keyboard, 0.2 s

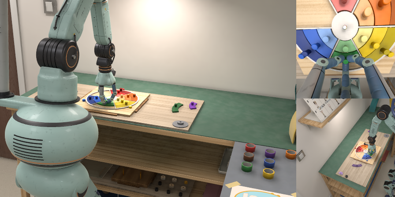R -189 692 1733, 0 100 0, 65 0 -76, 7, tips 0 -11 146, 10 6 146, -10 6 146. Base. Camera 734, 1 36 93, 100 -2 0

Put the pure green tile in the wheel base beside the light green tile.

> w1 x7
